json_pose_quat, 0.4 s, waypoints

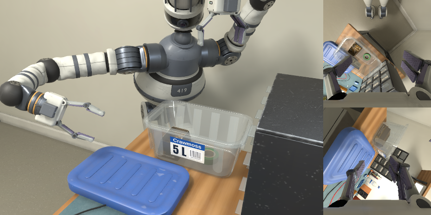R 392 -395 126, 35 85 -38, -26 48 84, 65. L 343 11 313, 0 0 -100, 0 100 0, 120. Camera 1098 -434 511, -85 29 -44, 32 95 0
{"right": {"position": [0.392, -0.395, 0.126], "rotation": [0.225, -0.020, 0.831, 0.508], "gripper": 0.065}, "left": {"position": [0.343, 0.011, 0.313], "rotation": [0.001, 0.000, 1.000, -0.001], "gripper": 0.120}}

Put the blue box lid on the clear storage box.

{"right": {"position": [0.383, -0.466, 0.063], "rotation": [0.212, 0.125, 0.746, 0.618]}}
